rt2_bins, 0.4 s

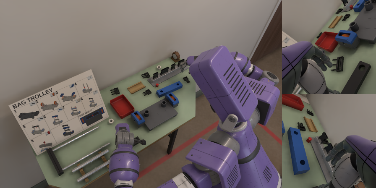R 470 -384 113, 17 -3 -98, 89 44 14, 54, tips 15 12 124, 23 81 125, 6 81 125, -10 40 66. L 470 201 103, 7 1 -100, -72 69 -4, 54, tips 15 -12 124, 24 -81 125, 6 -81 126, -10 -40 66. Base. Camera 59 634 1223, 37 -49 -79, -77 -63 3

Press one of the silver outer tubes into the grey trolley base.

0 128 128 128 128 128 128 110 128 128 128 128 128 128 128 128 128 128 128 128 136 202 126 125 134 178 112 128 128 128 128 128 128 128 128 128 128 128 128 128 128 128
